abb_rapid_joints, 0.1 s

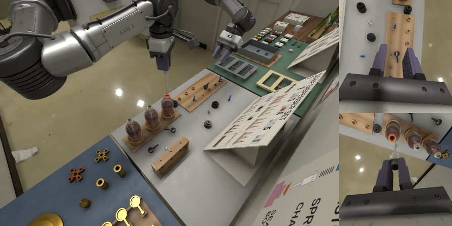R joints 88 24 -82 112 90 -97 58, 436 -34 300, 1 0 -100, 50 -87 0, 14. L joints 58 65 -67 105 117 -65 113, 470 270 208, -5 -70 -71, -100 7 0, 32. Torso joints 382. Base. Camera 789 -329 608, -47 41 -78, 69 73 -3
T_ROB_R: MoveAbsJ [87.8,23.6,-81.9,112.3,90.3,-97.3,58.5], vmax, fine, tool0;
T_ROB_R: g_MoveTo 14.1;
T_ROB_L: MoveAbsJ [57.9,65.5,-66.7,104.7,116.7,-65.1,112.8], vmax, fine, tool0;
T_ROB_L: g_MoveTo 32.4;
Set_torso [381.9];
Set_base [0.0,0.0,0.0];

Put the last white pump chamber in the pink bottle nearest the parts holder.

T_ROB_R: MoveAbsJ [86.6,23.1,-82.7,113.6,89.3,-96.5,60.4], vmax, fine, tool0;
T_ROB_R: g_MoveTo 9.6;
T_ROB_L: MoveAbsJ [57.7,65.4,-66.8,104.7,116.6,-64.9,112.6], vmax, fine, tool0;
Set_torso [383.0];
